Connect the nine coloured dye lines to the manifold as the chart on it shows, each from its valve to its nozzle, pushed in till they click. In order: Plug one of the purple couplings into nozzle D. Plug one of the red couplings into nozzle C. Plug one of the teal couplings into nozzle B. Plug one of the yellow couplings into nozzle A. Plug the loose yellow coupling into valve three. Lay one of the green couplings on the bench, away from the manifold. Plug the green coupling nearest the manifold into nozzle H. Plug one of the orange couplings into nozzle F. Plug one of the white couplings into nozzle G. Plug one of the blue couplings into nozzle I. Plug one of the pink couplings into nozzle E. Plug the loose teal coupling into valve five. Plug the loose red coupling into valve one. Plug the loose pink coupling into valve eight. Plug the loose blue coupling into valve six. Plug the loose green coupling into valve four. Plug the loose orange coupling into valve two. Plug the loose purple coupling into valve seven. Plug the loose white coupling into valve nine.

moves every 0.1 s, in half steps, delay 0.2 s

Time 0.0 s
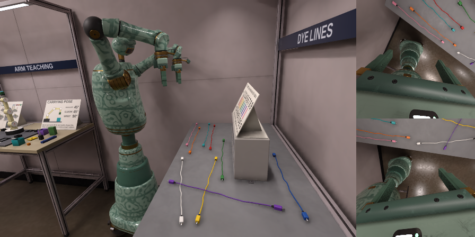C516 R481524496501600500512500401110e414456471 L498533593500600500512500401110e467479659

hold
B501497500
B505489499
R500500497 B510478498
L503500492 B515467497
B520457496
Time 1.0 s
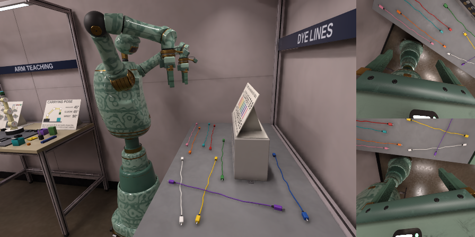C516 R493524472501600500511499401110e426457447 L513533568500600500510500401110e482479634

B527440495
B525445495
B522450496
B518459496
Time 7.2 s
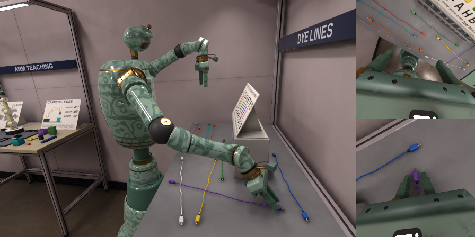C516 R579628387555579472454500411030e482555404 L534533529500600500508500400110e506479595

hold
hold
R499500502500500500470
hold
hold
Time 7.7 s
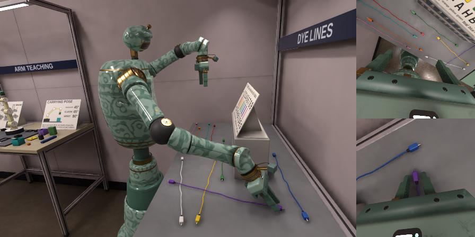C516 R579628387555578472454500411023e482555404 L534533529500600500508500400110e506479595

R500498500
R499494502
R491474506e490480480
R480450510500498500500
R464428518499494502500
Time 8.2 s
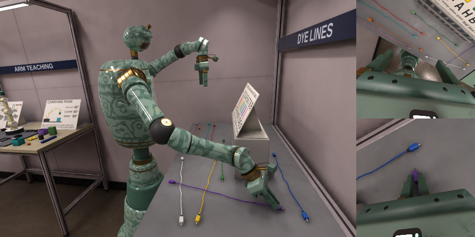C516 R579628388555579472454500411013e482554402 L535533529500600500508500400110e506479595

R451416529500488503500
R445410534502484501500
R441414536502482501500
R436424542500482503500
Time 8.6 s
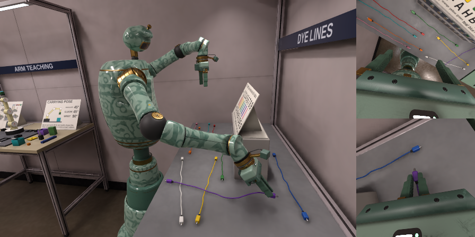C516 R571612392556578474459500409013e472541392 L534533529500600500508500400110e506479595

R430436550500480503500
R423450560502478501500
R417460565502478501500
R415464567502480501500
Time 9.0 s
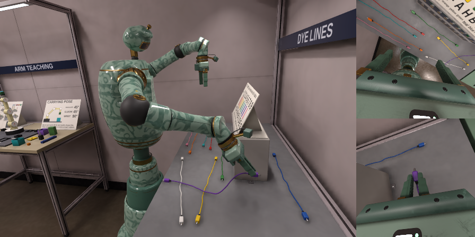C516 R556596403559579483473500404013e462524385 L534533529500600500508500400110e506479595

R417466568502480501500
R421470573502480501500
R430478580502482501500
R459496589499488502500
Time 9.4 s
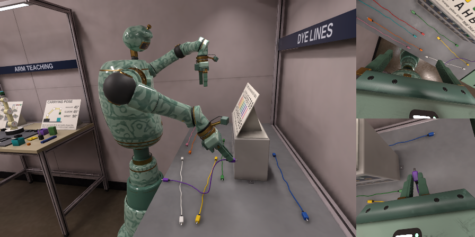C516 R539589417561579492487500401013e456508384 L534533529500600500508500400110e506479595

R489514599
R508526606500500500500
R514528605
R512526604501502498500e558638546
